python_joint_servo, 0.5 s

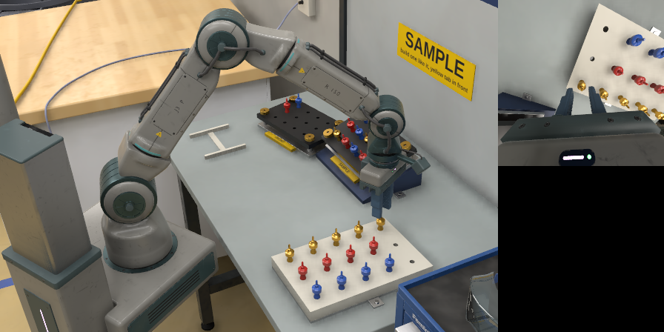R joints 42 32 -14 95 9 54 33, 387 -419 890, 0 0 -100, -100 4 0, 29. Torso joints 434. Base. Camera -667 -939 1782, 64 53 -55, 60 -80 -7
arm.servo_j([0.730, 0.553, -0.246, 1.664, 0.162, 0.947, 0.575])
arm.gripper.move(0.029)
torso.move(0.434)
base.move(0.000, 0.000, 0.000)

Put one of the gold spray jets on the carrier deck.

arm.servo_j([0.738, 0.599, -0.237, 1.694, 0.178, 0.872, 0.559])
